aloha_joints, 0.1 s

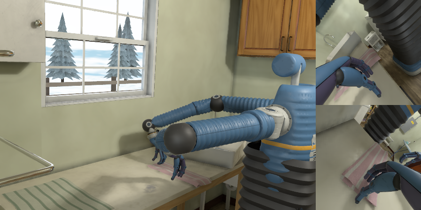R joints 90 -5 -116 53 132 -89 -131, 743 168 29, 9 1 -100, -100 0 -9, 50, tips 15 9 144, 23 74 142, 6 74 142, -11 75 138. L joints 99 84 -119 129 110 -50 -58, 432 355 72, 0 0 -100, -1 100 0, 46, tips 15 -11 144, 23 -72 142, 6 -72 142, -11 -72 138. Torso joints 452. Camera -521 1585 703, 66 -73 -16, -73 -68 5
[1.727, 1.458, -2.070, 2.255, 1.913, -0.869, -1.016, 0.39, 0.015, -0.011, 0.144, 0.023, -0.072, 0.142, 0.006, -0.072, 0.142, -0.011, -0.072, 0.138, 1.572, -0.081, -2.026, 0.923, 2.306, -1.546, -2.285, 0.43, 0.015, 0.009, 0.144, 0.023, 0.074, 0.142, 0.006, 0.074, 0.142, -0.011, 0.075, 0.138, 0.452]

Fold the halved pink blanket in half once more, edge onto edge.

[1.727, 1.458, -2.070, 2.255, 1.913, -0.870, -1.017, 0.39, 0.015, -0.011, 0.144, 0.023, -0.072, 0.142, 0.006, -0.072, 0.142, -0.011, -0.072, 0.138, 1.564, -0.082, -2.000, 0.908, 2.249, -1.543, -2.278, 0.43, 0.015, 0.009, 0.143, 0.023, 0.074, 0.142, 0.006, 0.074, 0.142, -0.011, 0.075, 0.137, 0.451]
